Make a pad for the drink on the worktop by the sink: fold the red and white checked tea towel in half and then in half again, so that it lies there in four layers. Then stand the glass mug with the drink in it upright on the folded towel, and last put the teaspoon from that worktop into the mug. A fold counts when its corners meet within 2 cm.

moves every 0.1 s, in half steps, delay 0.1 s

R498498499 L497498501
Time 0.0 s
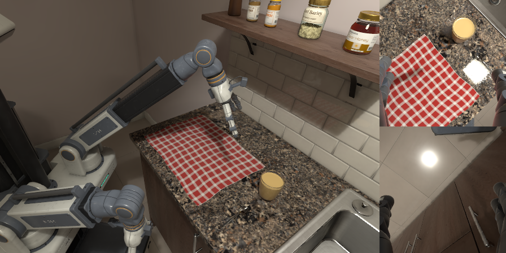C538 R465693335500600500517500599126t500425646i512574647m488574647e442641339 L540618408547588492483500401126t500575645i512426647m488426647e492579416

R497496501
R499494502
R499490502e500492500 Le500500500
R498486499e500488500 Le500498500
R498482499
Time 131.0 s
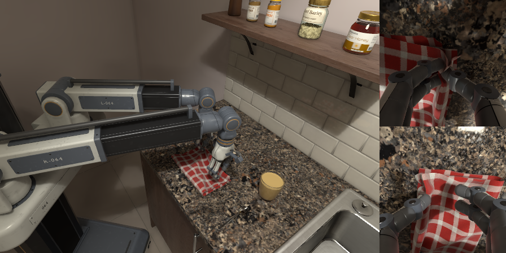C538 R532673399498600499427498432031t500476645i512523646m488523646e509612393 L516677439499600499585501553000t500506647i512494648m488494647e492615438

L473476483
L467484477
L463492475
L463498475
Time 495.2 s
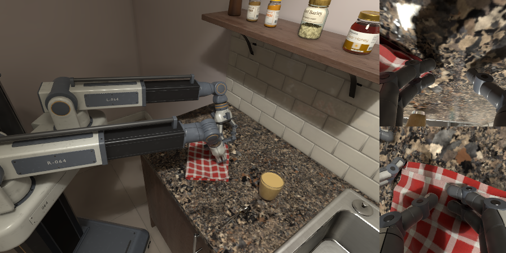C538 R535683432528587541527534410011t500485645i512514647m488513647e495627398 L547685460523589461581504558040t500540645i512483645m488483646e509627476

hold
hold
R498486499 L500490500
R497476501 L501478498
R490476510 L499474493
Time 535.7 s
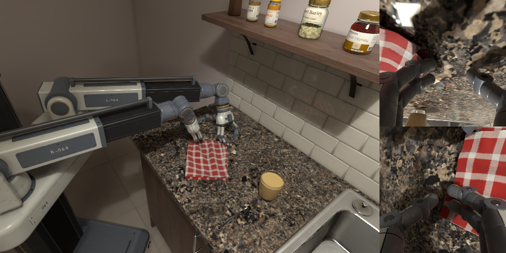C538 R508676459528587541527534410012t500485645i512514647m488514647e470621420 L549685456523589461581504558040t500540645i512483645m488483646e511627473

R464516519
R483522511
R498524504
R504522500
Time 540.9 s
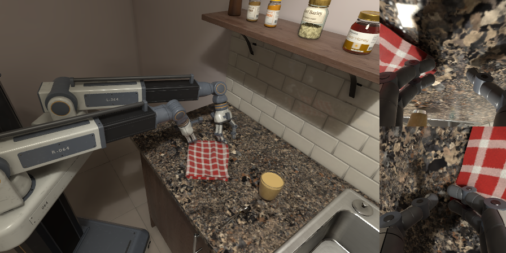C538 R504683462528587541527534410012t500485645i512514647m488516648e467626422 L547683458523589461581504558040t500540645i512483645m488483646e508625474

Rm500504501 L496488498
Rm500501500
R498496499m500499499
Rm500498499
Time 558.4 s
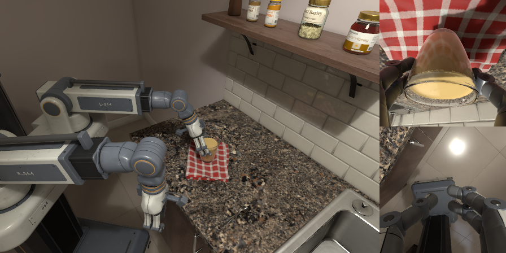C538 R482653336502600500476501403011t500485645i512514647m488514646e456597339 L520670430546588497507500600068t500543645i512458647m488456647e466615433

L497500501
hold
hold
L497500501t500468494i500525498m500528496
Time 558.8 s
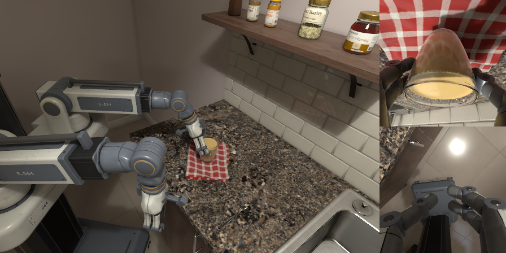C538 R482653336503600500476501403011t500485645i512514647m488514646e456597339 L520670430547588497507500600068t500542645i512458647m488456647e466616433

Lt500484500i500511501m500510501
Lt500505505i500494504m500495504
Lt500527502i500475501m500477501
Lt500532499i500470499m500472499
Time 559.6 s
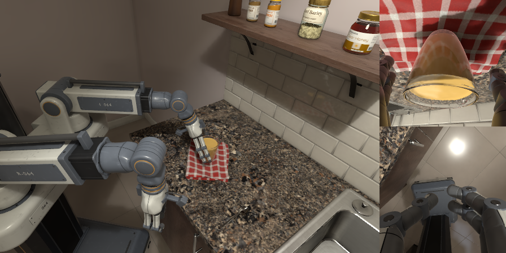C538 R482653336503600500476501403011t500485645i512514647m488514646e456597339 L520671430547588497507500600126t500574646i512427647m488427647e466616433

hold
hold
hold
L493478501
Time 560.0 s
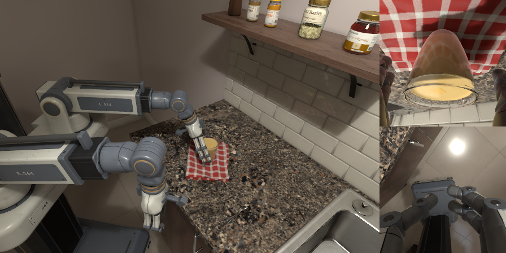C538 R482653336503600500476501403011t500485645i512514647m488514646e456597339 L520671430547588497507500600126t500575646i512426647m488426647e466616433

L486454501499502502500
L479436500498502504500
L477428501497502505500
L478434502
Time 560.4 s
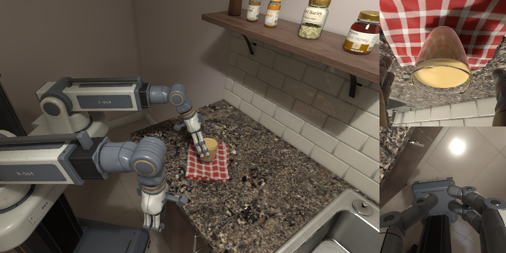C538 R482653336502600500476501403011t500485645i512514647m488514646e456597339 L517661430545589496508501600126t500575646i512426647m488426647e464606434

L483448502498500504500
L490470501
hold
hold
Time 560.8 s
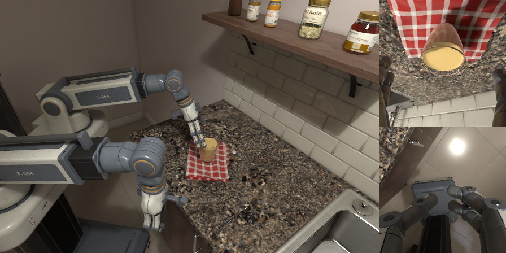C538 R482653336503600500476501403011t500485645i512514647m488514646e456597339 L514652430543590495508502600126t500575646i512426647m488426647e463601434

L498498499
hold
hold
hold
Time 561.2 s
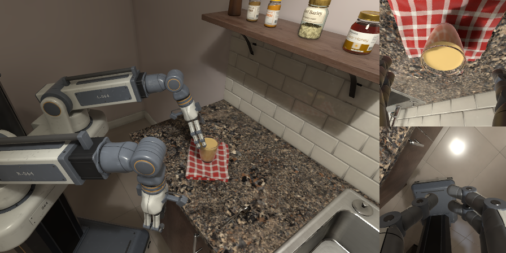C538 R482653336503600500476501403011t500485645i512514647m488514646e456597339 L514652430543590495508502600126t500575646i512426647m488426647e463601434

hold
L498500499
hold
hold
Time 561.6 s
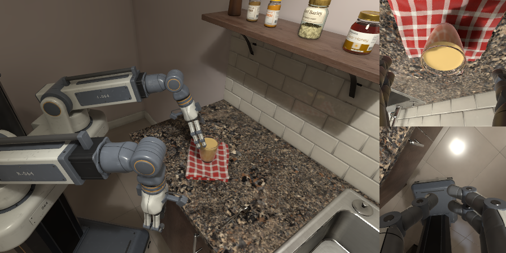C538 R482653336503600500476501403011t500485645i512514647m488514646e456597339 L514652430543590495508502600126t500575646i512426647m488426647e463601434

hold
L503496481498496504500t500491500i500508500m500508500
L510498460496492507500t500488500i500512500m500512500
L517498436494486511500t500489499m500510499
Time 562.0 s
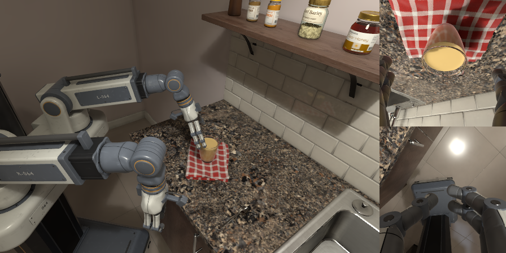C538 R482653336503600500476501403011t500485645i512514647m488514646e456597339 L515652428542591495506503600123t500571646i512431647m488431648e465600431

L521498420494480515500t500491499i500510499m500509499
L523498408492476519500t500493499i500510499m500510499
L524500402492476519500t500494500i500511500m500511500
L525500400494476519500t500494500i500512500m500512500
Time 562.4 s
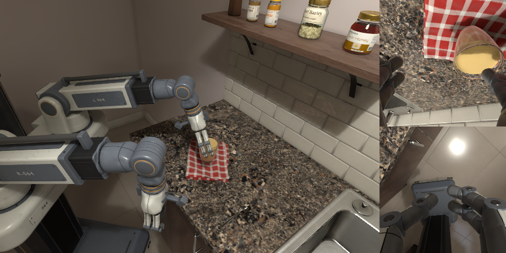C538 R482653336503600500476501403011t500485645i512514647m488514646e456597339 L519652410531595496489508599097t500559645i512445647m488444647e477598415

L525498400494474519500t500493500i500512497m500512497
L525498400497474519500t500492500i500512493m500512493
L525502400497474519500t500492500i500513487m500513487
L526514402497474519500t500492499i500512487m500513487
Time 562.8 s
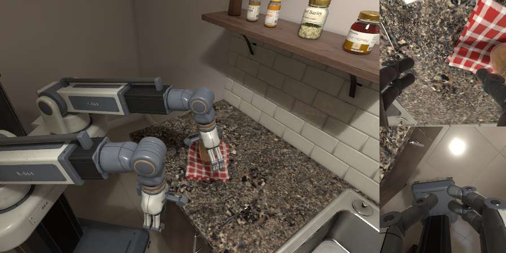C538 R482653336503600500476501403011t500485645i512514647m488514646e456597339 L525653388518598499469507595074t500551645i512460642m488460642e492596395

L525528409497474519500t500491495i500511490m500511490
L521544416499474518500t500491491i500510495m500510495
L520556422500476516500t500490488i500509498m500509498
L517562427499484511500t500489489i500505500m500505500
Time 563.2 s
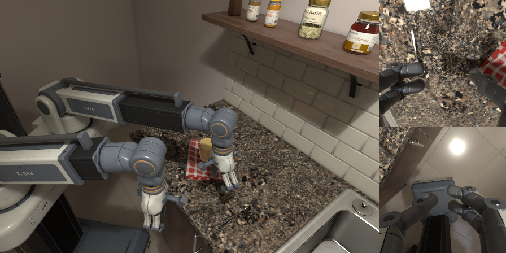C538 R482653336503600500476501403011t500485645i512514647m488514646e456597339 L530661368504600500450502587049t500540639i512473631m488473631e506603377

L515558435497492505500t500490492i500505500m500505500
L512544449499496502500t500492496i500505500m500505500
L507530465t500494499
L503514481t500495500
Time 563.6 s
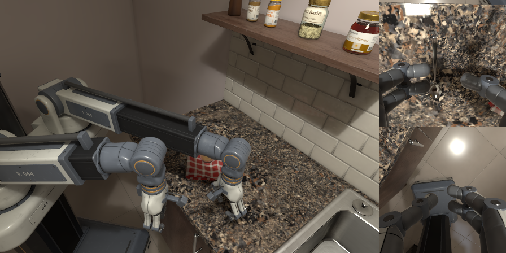C538 R482653336503600500476501403011t500485645i512514647m488514646e456597339 L533673356500600501445499583031t500528629i512480630m488480630e511612367

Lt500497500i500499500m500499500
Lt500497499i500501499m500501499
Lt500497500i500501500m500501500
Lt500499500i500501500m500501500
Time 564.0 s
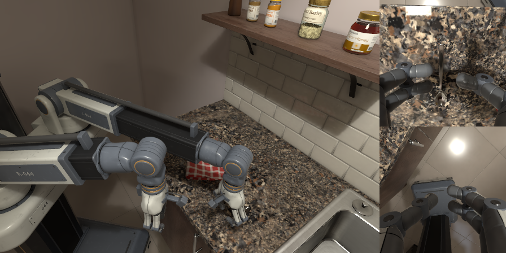C538 R482653336503600500476501403011t500485645i512514647m488514646e456597339 L534674354500600500445500584026t500524629i512481630m488481630e511612366

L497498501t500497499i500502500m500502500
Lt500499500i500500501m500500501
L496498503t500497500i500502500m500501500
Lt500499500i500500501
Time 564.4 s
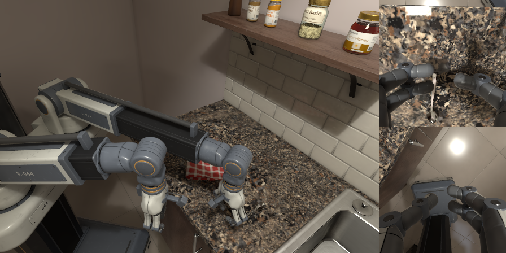C538 R482653336502600500476501403011t500485645i512514647m488514646e456597339 L533674354500600500445500584022t500521629i512482630m488482630e511613366

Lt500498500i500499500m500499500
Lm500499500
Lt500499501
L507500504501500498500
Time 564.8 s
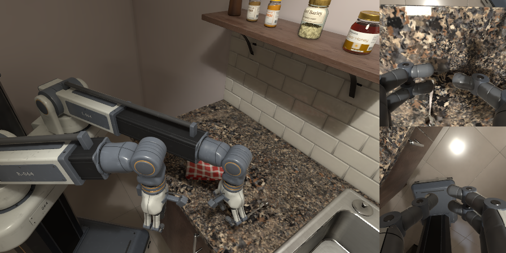C538 R482653336502600500476501403011t500485645i512514647m488514646e456597339 L533674354500600500445500584021t500520629i512482631m488482630e511613366

L521506507502500492500
L537514511504502484500
L549518515507504479500
L554522518507504474500
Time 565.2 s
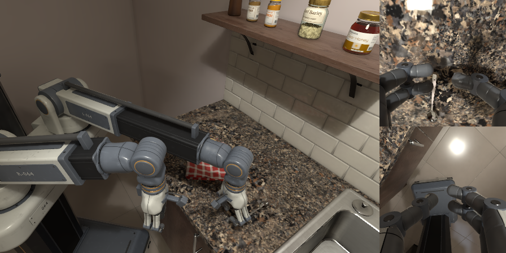C538 R482653336503600500476501403011t500485645i512514647m488514646e456597339 L540677356508600503446502584021t500519630i512481631m488481630e513615367

L554524518507504474500
L542526514506504481500
L527528508504502489500
L511528504501500494500
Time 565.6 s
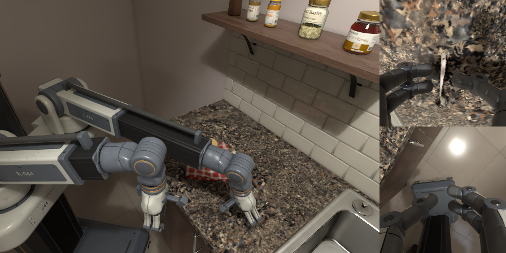C538 R482653336503600500476501403011t500485645i512514647m488514646e456597339 L551683359523597507449506586021t500519630i512481631m488481630e515622367

L502522501
L497518501
L497516501
L497510501
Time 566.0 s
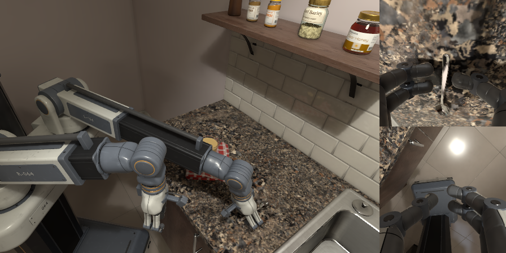C538 R482653336503600500476501403011t500485645i512514647m488514646e456597339 L552688360525597507449507586021t500519630i512481631m488481630e514627367

hold
hold
L494498506500504500500
L492500514501508503500
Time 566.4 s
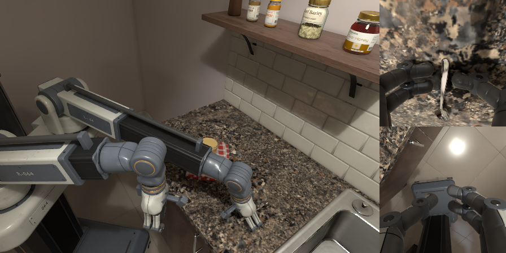C538 R482653336503600500476501403011t500485645i512514647m488514646e456597339 L551689360525597507449507586021t500519630i512481630m488481630e514627368

L489500521500516509500
L487500527498524512500
L491500529500530513500
L492500527500534512500t500501500
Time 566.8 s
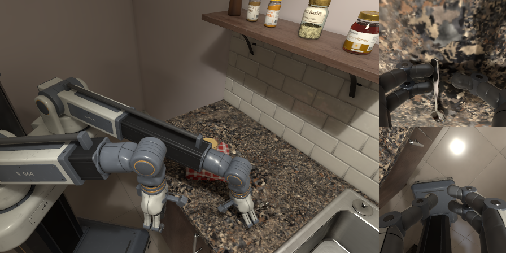C538 R482653336503600500476501403011t500485645i512514647m488514646e456597339 L549689364519598503461505592020t500519630i512481630m488481630e516626374

L494498528501534510500
L494498528501534510500
L496498528501534510500i500501501
L499498527502534508500
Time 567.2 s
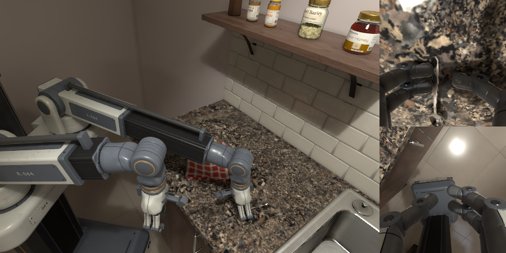C538 R482653336502600500476501403011t500485645i512514647m488514646e456597339 L548690370511599500486502599021t500520630i512481630m488481630e518626380

L500498525502532508500
L500500521502528505500i500500501
L501500519501524503500
L500498513501520503500
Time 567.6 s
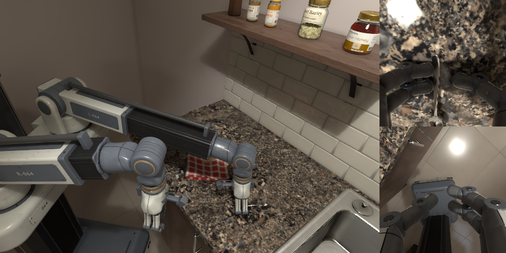C538 R482653336503600500476501403011t500485645i512514647m488514646e456597339 L548690374506600499508500600021t500520630i512482631m488481630e521626384

L499498502502512501500
L497498489
L497498489i500499501
L497498496500500500500
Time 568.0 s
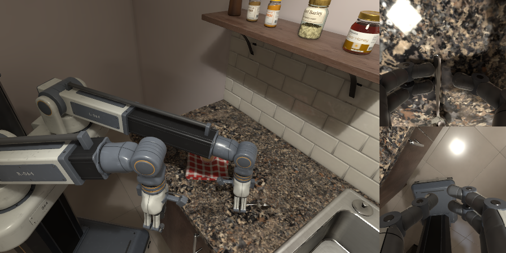C538 R482653336503600500476501403011t500485645i512514647m488514646e456597339 L548690374505600499516500599021t500520630i512483631m488481630e521626384

Li500498501
hold
L498498499i500498501
L499500497502496501500
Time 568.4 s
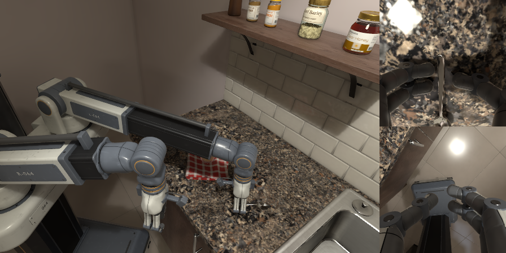C538 R482653336503600500476501403011t500485645i512514647m488514646e456597339 L548690374505600499516500599021t500520630i512482631m488481630e522626384

L497500496502492501500i500497501
L497500496
hold
hold
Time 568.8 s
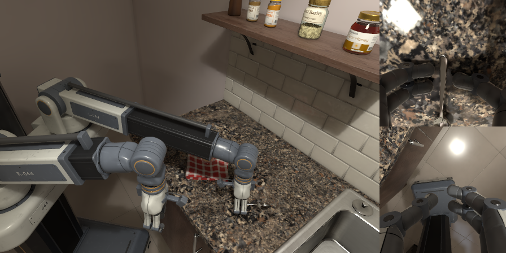C538 R482653336503600500476501403011t500485645i512514647m488514646e456597339 L548690374505600500512499599021t500520630i512482630m488481630e522626382

hold
Lt500495500i500504501m500505500
hold
Lt500495500i500505500
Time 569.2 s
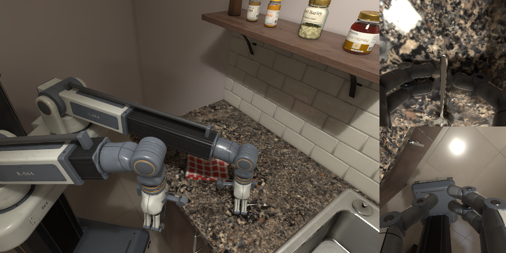C538 R482653336503600500476501403011t500485645i512514647m488514646e456597339 L548690373505600500512499599017t500518630i512483630m488483630e522626382

Lt500496500i500505500m500505500
Li500505500m500505500
Lt500497500m500505500
Lt500497500i500504501m500505500
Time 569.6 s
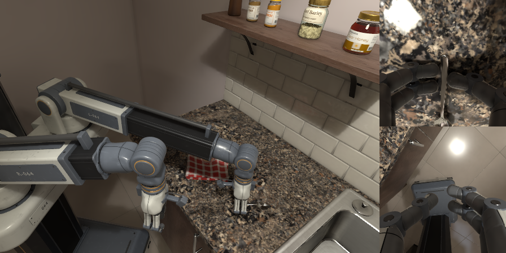C538 R482653336503600500476501403011t500485645i512514647m488514646e456597339 L548690373505600500512499599007t500513629i512489630m488489631e522626382

Lt500496500i500504501m500505500
Lt500501500i500502501m500501500
Lt500499499i500501499m500501499
Lt500497497i500502498m500502498
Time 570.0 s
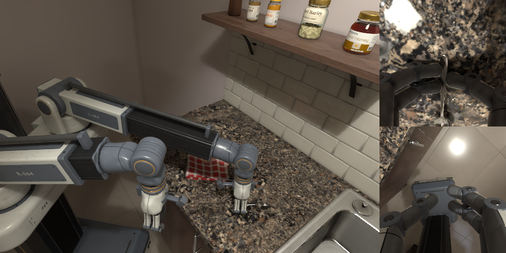C538 R482653336503600500476501403011t500485645i512514647m488514646e456597339 L548690373505600500512499599004t500512630i512491631m488492631e522626382

Lt500495497i500503498m500503498
hold
Lt500495498i500504498m500504498
hold
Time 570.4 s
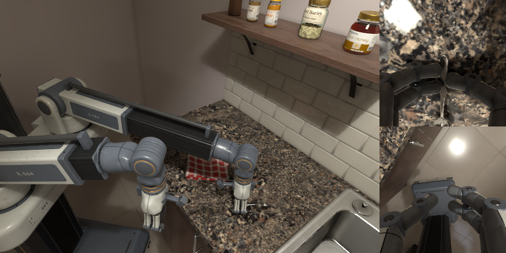C538 R482653336503600500476501403011t500485645i512514647m488514646e456597339 L548690373505600500512499599003t500511629i512491630m488492630e522626382

Lt500497499m500503499
Lt500498499i500503498m500502499
L499496502
L499490502
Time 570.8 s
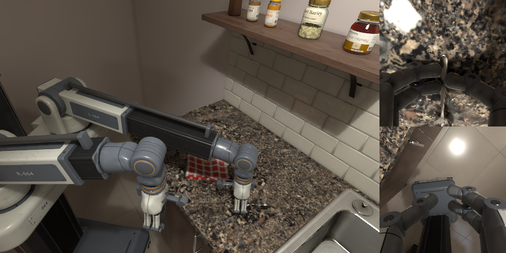C538 R482653336503600500476501403011t500485645i512514647m488514646e456597339 L548690373505600500512499599002t500511629i512491630m488492630e522626382

L499484502
L497480501t500498500
L496478500m500502499
L495474502
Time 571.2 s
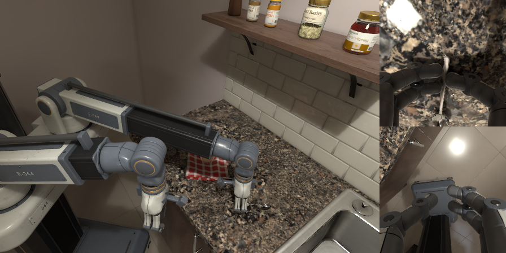C538 R482653336502600500476501403011t500485645i512514647m488514646e456597339 L548687374505600500512499599001t500511629i512492629m488492630e522623383

L493468501t500498499m500502499
L492464502
L492472502i500502500
L495486502
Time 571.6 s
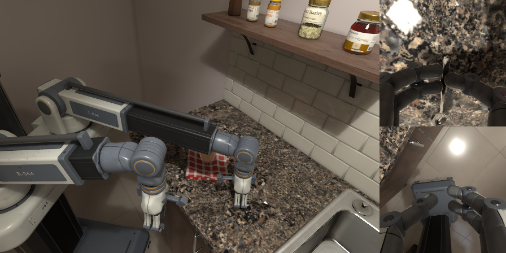C538 R482653336502600500476501403011t500485645i512514647m488514646e456597339 L547681374505600500512499599001t500511629i512492629m488493630e520618383

Lt500497498m500502499
Li500502499
hold
L491492500501496503500
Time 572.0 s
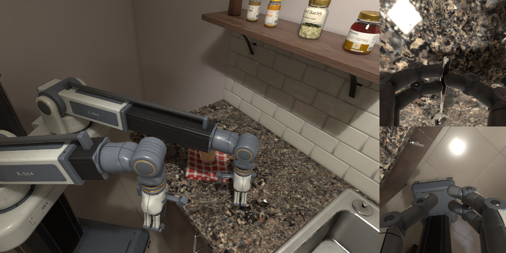C538 R482653336502600500476501403011t500485645i512514647m488514646e456597339 L546680374505600500512499599001t500511629i512493630m488493630e520618383

L477486501500490512500
L461482501499482518500
L452478501499478522500
L447476501497476526500
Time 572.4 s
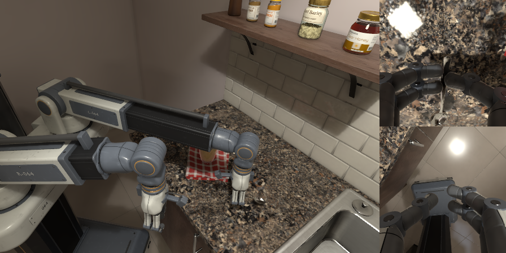C538 R482653336502600500476501403011t500485645i512514647m488514646e456597339 L541678374495600500503500600001t500511629i512493629m488493630e520615383

L449474502499476527500
L453474502497474526500
L461476501496474525500
L467476502493474526500
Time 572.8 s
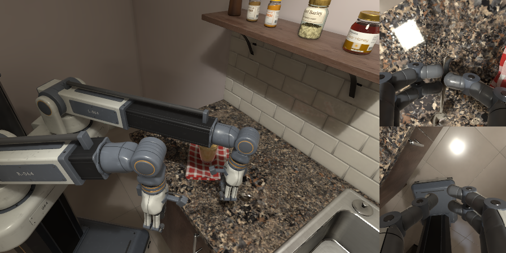C538 R482653336502600500476501403011t500485645i512514647m488514646e456597339 L530673374477597496484501599000t500510629i512493629m488493630e521613386

L471476503493474526500
L475478504494472524500
L477478504494472524500
L477476505490474522500
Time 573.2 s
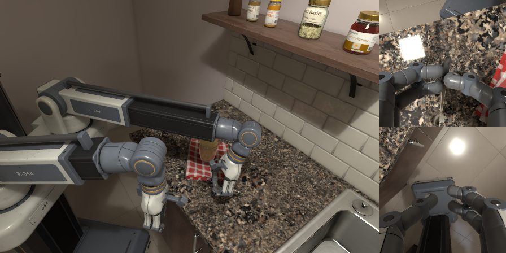C538 R482653336502600500476501403011t500485645i512514647m488514646e456597339 L524668374462591485464500593000t500510629i512493629m488493630e524612392

L479476509489474521500
L481476510487472520500t500497498i500502500m500503499
L483478511487472520500
L483478511488474518500t500496497i500503499m500504498
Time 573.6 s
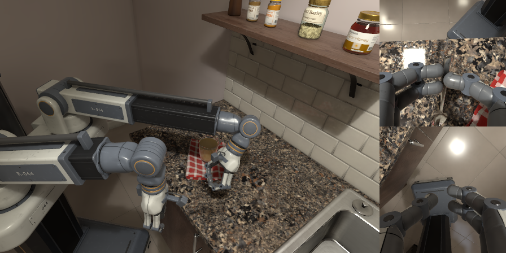C538 R482653336502600500476501403011t500485645i512514647m488514646e456597339 L520663375453582469445501584000t500510629i512493629m488494630e524613402

L484478512489476517500t500496498i500503499
L488484509491482513500
Li500503499
L497496501
